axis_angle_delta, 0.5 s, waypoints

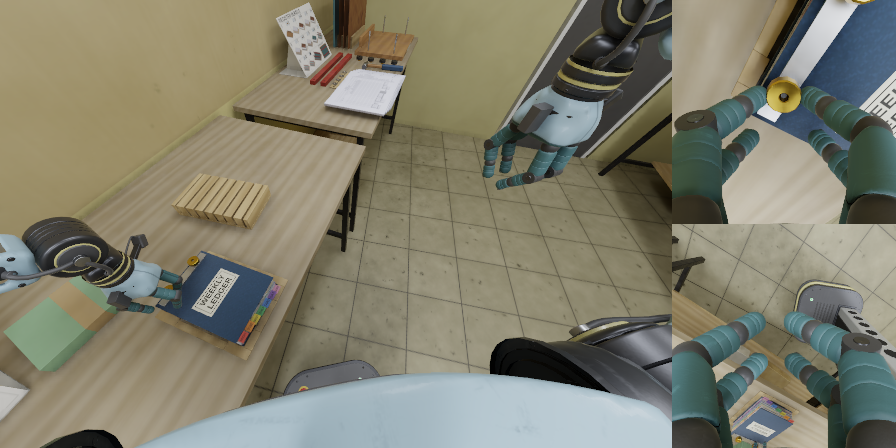R 357 -349 316, 0 0 -100, -99 -17 0, 12, tips 18 -21 131, 19 8 131, -19 8 131, -19 -21 131. L 350 329 77, 0 0 -100, 1 -100 0, 21, tips 19 18 132, 19 -19 134, -19 -28 131, -19 28 131. Base. Camera 125 -13 570, 59 -10 -80, -18 -98 0

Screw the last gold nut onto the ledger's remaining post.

right position: 0.0 0.0 0.0; gripper: 1.3; index: 0.0 0.0 0.0; middle: 0.0 0.0 0.0; ring: 0.0 0.0 0.0
left position: 0.3 1.1 -0.1; rotation: 0.00 0.00 -1.00 37.1; gripper: 0.6; thumb: -0.1 -0.5 -0.2; index: 0.0 0.9 -0.3; middle: 0.0 0.0 0.0; ring: 0.0 0.0 0.0
base: 0.0 0.0 0.0
